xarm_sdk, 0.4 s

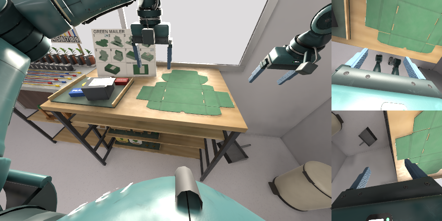R 560 -322 161, 36 0 -93, 1 100 0, 96. L 516 112 215, 7 0 -100, 0 -100 0, 100. Base. Head 8 43. Camera 111 12 368, 72 10 -68, 14 -99 0
right.set_servo_cartesian([560.0, -322.2, 160.7, 179.8, 21.4, 179.6])
right.set_gripper_position(740)
left.set_servo_cartesian([515.5, 112.5, 214.5, -179.8, -3.8, 0.0])
left.set_gripper_position(775)
base.move(0.0, 0.0, 0.0)
head.move(8.1, 43.0)

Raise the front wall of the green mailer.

right.set_servo_cartesian([612.5, -291.8, 133.1, 180.1, 26.1, 179.2])
right.set_gripper_position(385)
left.set_servo_cartesian([584.4, 136.5, 167.6, -180.0, -14.4, -0.5])
left.set_gripper_position(389)
base.move(0.1, 0.2, 0.0)
head.move(7.9, 42.9)
